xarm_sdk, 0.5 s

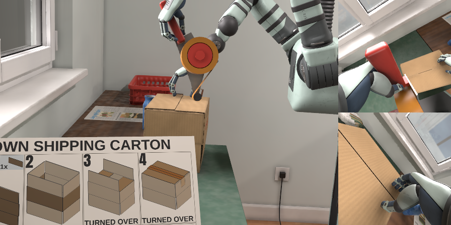R 487 -11 966, 1 1 -100, 100 8 1, 46, tips 14 10 105, 18 69 105, 4 69 105, -10 71 102. L 490 204 1181, -37 -39 -84, -81 -30 50, 16, tips 10 -24 104, 18 -52 104, 4 -53 104, -10 -54 103. Base. Camera 313 1687 1274, 13 -97 -22, -99 -14 4
right.set_servo_cartesian([486.6, -11.1, 965.9, 179.5, -0.5, 94.8])
right.set_gripper_position(489)
right.move_thumb(13.8, 10.5, 104.7)
right.move_index(18.2, 69.4, 105.1)
right.move_middle(3.5, 69.4, 104.6)
right.move_ring(-10.5, 71.2, 102.2)
left.set_servo_cartesian([490.4, 203.6, 1180.9, 149.4, -11.8, -63.0])
left.set_gripper_position(164)
left.move_thumb(9.5, -24.4, 104.0)
left.move_index(17.7, -51.7, 104.5)
left.move_middle(4.1, -53.3, 104.4)
left.move_ring(-9.6, -54.3, 102.7)
base.move(0.0, 0.0, 0.0)

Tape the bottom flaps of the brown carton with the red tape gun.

right.set_servo_cartesian([485.7, -12.5, 962.0, 179.7, -0.3, 94.8])
right.set_gripper_position(503)
right.move_thumb(12.7, 9.4, 104.7)
right.move_index(18.1, 69.7, 105.1)
right.move_middle(3.4, 69.9, 104.9)
right.move_ring(-10.5, 71.4, 102.2)
left.set_servo_cartesian([487.9, 195.3, 1172.3, 136.7, -15.4, -26.6])
left.set_gripper_position(0)
left.move_thumb(16.5, -64.4, 81.0)
left.move_index(16.6, -29.1, 93.5)
left.move_middle(3.8, -40.4, 98.2)
left.move_ring(-9.4, -45.6, 100.1)
base.move(-0.2, -0.2, 0.0)
